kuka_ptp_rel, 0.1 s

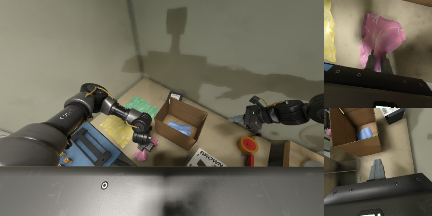R joints 77 87 -94 129 -44 2 68, 389 -364 278, 29 50 -82, 87 -50 0, 0. L joints 67 9 -121 111 -65 -33 -23, 304 101 53, 0 0 -100, -56 -83 0, 16. Torso joints 900. Base. Head 0 56. Camera 121 0 783, 56 0 -83, 0 -100 0

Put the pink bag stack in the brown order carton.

R: GRIP(0.1)
L: PTP_REL {A1 1.63, A2 -0.04, A3 0.71, A4 2.38, A5 -1.59, A6 0.95, A7 2.51}
L: GRIP(7.7)
